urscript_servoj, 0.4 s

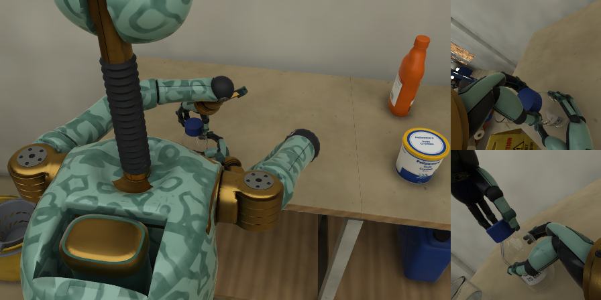R joints 78 23 39 91 -54 60 54, 453 -5 73, 25 95 -17, 97 -26 0, 61, tips 14 4 105, 18 77 105, 4 78 106. L joints 91 -15 82 52 65 105 -57, 455 -4 132, 0 0 -100, -51 -86 -1, 49, tips 13 -9 105, 20 -70 105, 5 -70 106. Torso joints 743. Camera -389 -198 892, 71 10 -70, 15 -99 2
servoj([1.3618, 0.4014, 0.6738, 1.5948, -0.9433, 1.0431, 0.9447]) # right
rq_move(62) # right
set_thumb([0.014, 0.004, 0.105]) # right
set_index([0.018, 0.077, 0.105]) # right
set_middle([0.004, 0.078, 0.106]) # right
servoj([1.5826, -0.2608, 1.4256, 0.9089, 1.1335, 1.8365, -0.9890]) # left
rq_move(101) # left
set_thumb([0.013, -0.009, 0.105]) # left
set_index([0.020, -0.070, 0.105]) # left
set_middle([0.005, -0.070, 0.106]) # left
set_torso([0.743])

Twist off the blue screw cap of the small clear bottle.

servoj([1.3575, 0.4007, 0.6711, 1.5902, -0.9421, 1.0389, 0.9469]) # right
rq_move(109) # right
set_thumb([0.017, 0.055, 0.087]) # right
set_index([0.018, 0.043, 0.099]) # right
set_middle([0.003, 0.058, 0.103]) # right
servoj([1.6323, 0.0994, 1.4027, 1.5275, 1.0000, 1.5301, -1.3566]) # left
rq_move(44) # left
set_thumb([0.013, 0.000, 0.105]) # left
set_index([0.020, -0.079, 0.105]) # left
set_middle([0.005, -0.079, 0.106]) # left
